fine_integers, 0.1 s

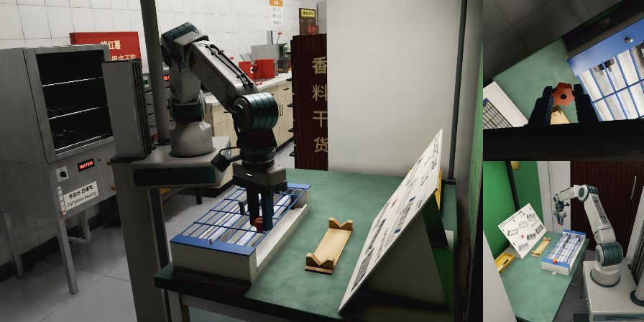R 317 -597 131, -1 -1 -100, -70 71 0, 28. Base. Camera 360 -1363 485, -9 96 -28, 99 8 -7
31706,-59654,13108,11833,-28992,64,2750,0,0,0

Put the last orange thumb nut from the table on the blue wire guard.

26876,-58063,13992,18391,-25356,-37,1766,2,-10,-3
